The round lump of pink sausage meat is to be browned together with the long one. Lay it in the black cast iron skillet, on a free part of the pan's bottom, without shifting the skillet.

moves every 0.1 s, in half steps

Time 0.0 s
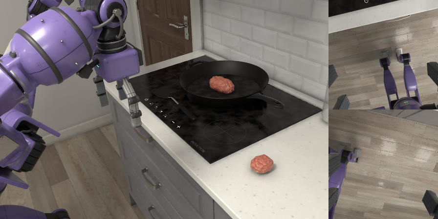C531 R471595416500600499550500414128e410565369 L438582532500600499550500413128e377560574

hold
R503500499
R513502498501500498500
R528508495505500496500e519516490
R547514489507500495500e532528483
R565520485509500491500e543536484
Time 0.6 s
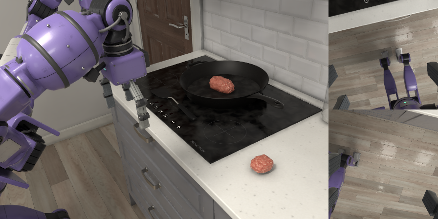C531 R477597415503600503550501414128e414569367 L438582532500600499550500413128e377560574

R581526485508502489500e552546483
R593534487509502487500e563554484
R605542491511502488500e572562489
R612552495509502487500e577566496
R619560503508502486500e578570503
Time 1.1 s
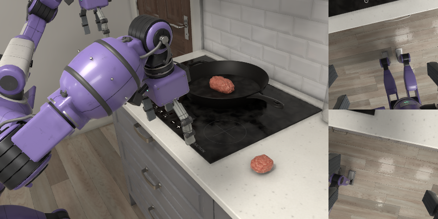C531 R504607412513598513549505413128e432585364 L438582532500600500550500413128e377560574

R619566512507502488500e579572513
R616572522507502488500e579572522
R609574529504500488500e572568530
R600570538499500488500
R589568541499500490500
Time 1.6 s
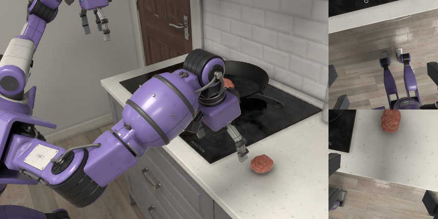C531 R535627418522596517549505413128e455605372 L438582532500600500550500413128e377560574

R577560546499500490500
R563554543498500492500
R550544538498500492500
R536532531497498494500
R521520520
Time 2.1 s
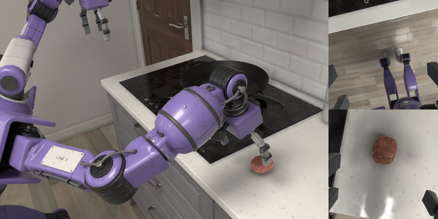C531 R551641429527595516550500414128e466616383 L438582532500600500550500413128e377560574

R510508510499500497500
R504502502
R500500500
hold
hold
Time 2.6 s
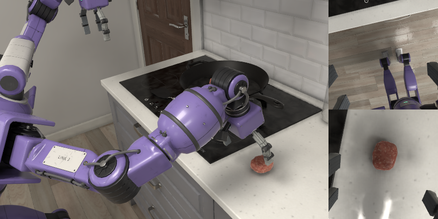C531 R553642430528595516550499414128e467617384 L438582532500600500550500413128e377560574

R512512507500500500468
R525524513
R532538520
R534544521
R529546518
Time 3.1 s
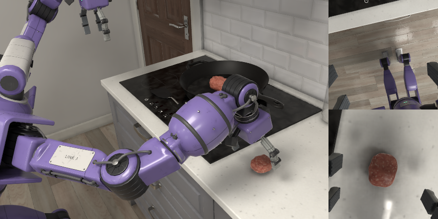C531 R560651435527595516550500414118e471621390 L438582532500600500550500413128e377560574

R521542511
R514534508
R508522507
R503512504e497496496
Re497494496
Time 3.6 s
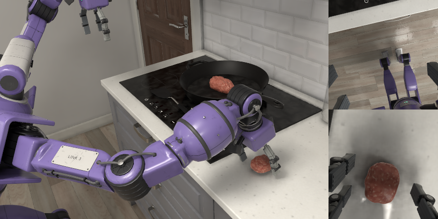C531 R563658436528595515550499413096e473624392 L438582532500600499550500413128e377560574

hold
R500500500
R500500500500500500460
R500500500500500500460
R500500500500500500460
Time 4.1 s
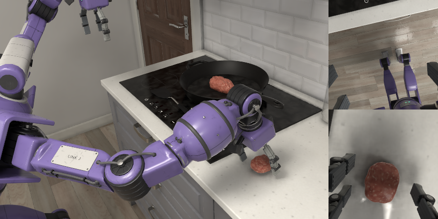C531 R563658436528595516550499414095e472624392 L438582532500600499550500413128e377560575

hold
R500500500500500500460
R500500500500500500460
hold
R500500500500500500497
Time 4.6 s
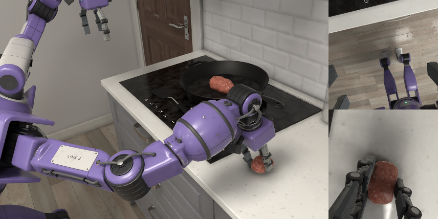C531 R563657436528595516550499414036e472624392 L438582532500600500550500413128e377560575

hold
hold
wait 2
R500484500
R500466500
R499450506
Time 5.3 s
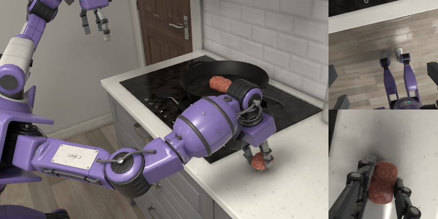C531 R563653437528595516550500414036e473622393 L438582532500600500550500413128e377560575

R495440513
R495438522
R495446527
R496458528
R497470523
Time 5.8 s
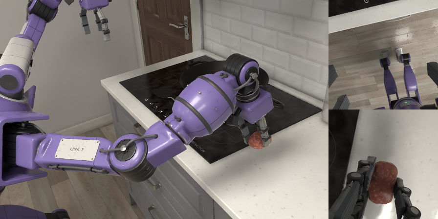C531 R561638443528595516550499414036e476617400 L438582532500600500550500413128e377560574

R498484512
hold
hold
hold
R495490522501498498500
R490482544501496498500
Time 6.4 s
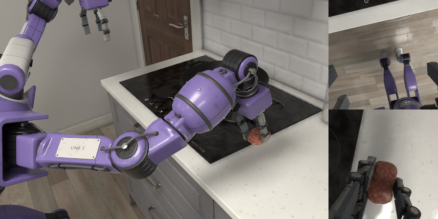C531 R561637446528595516551500414036e476616402 L438582532500600500550500413128e377560575

R486476563500492500500
R485474574499490502500
R482476584500488500500
R478480591500486500500
R476482594500486500500e512488554
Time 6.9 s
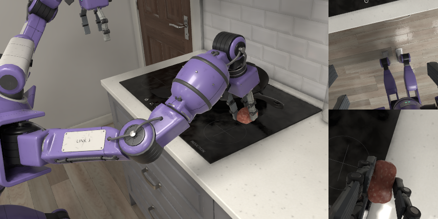C531 R556630467526595519559500419036e480615415 L438582532500600500550500413128e377560575

R474486599500484500500e508486552
R473492604500484500500
R475498605500484500500
R479500602501482498500
R481500599501482498500
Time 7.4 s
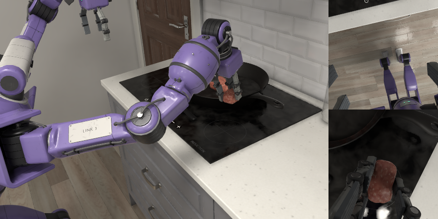C531 R549628496523595522571499430036e482612432 L438582532500600500550500413128e377560574

R480500600502484501500
R477498601502484501500
R473498604501484498500
R472498603501484498500
R475504600501486498500
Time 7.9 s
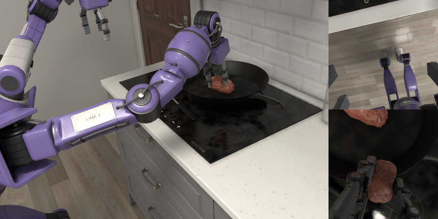C531 R542628524519595526582500442036e479609455 L438582532500600500550500413128e377560574

R483514595501488498500
R484540584500488500500
R487564570500490500500
R492574541
R494572515e514552478
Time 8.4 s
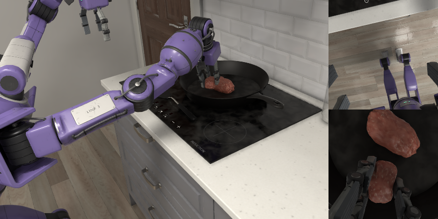C531 R538641545516595527587500450036e474612471 L438582532500600500550500413128e377560574

R497562501e515544472
R498550499e510536481
R499538502e505526487
R499526502
R500510500
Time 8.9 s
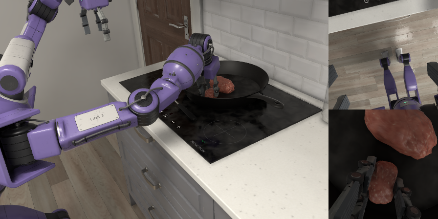C531 R538654546516595528587500450036e477621466 L438582532500600499550500413128e377560574

R501502498
hold
hold
R500502500500500500534
hold
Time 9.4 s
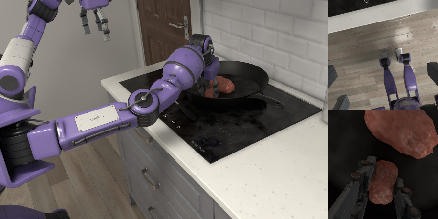C531 R538654546516595528587500450036e477621466 L438582532500600500550500413128e377560574

hold
hold
hold
hold
hold
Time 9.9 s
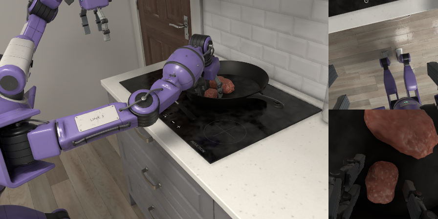C531 R538654546516595528587500450070e477622466 L438582532500600500550500413128e377560574

R500500500
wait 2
R500480500
R502458501
R502440501
R500430500
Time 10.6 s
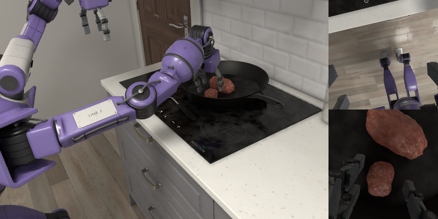C531 R538644546516595528587500450070e475616469 L438582532500600500550500413128e377560574

R502418492
R509414480
R515418465
R517430452
R516448445
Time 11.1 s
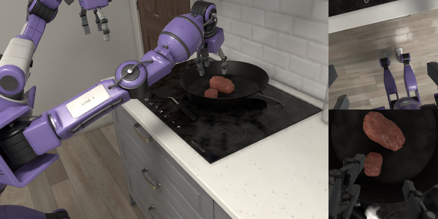C531 R541623537516595528587500450070e471599472 L438582532500600499550500413128e377560574

R513464446
R509474455
R506480464
R503488481
hold
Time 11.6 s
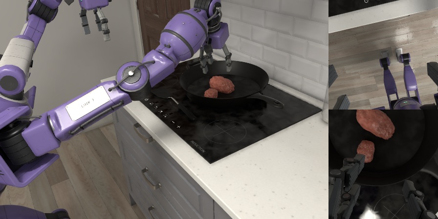C531 R543617527516595528587500450070e473597465 L438582532500600499550500413128e377560574

hold
hold
hold
hold
hold
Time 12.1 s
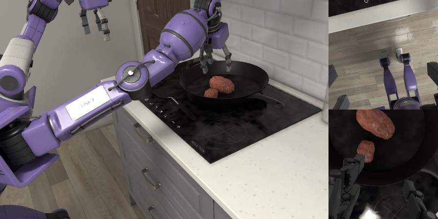C531 R543617527516595528587500450070e473597465 L438582532500600500550500413128e377560574

hold
hold
hold
hold
hold
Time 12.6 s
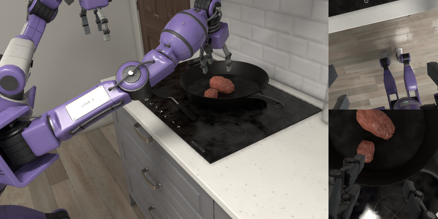C531 R543617527516595528587500450070e473597465 L438582532500600500550500413128e377560574

done
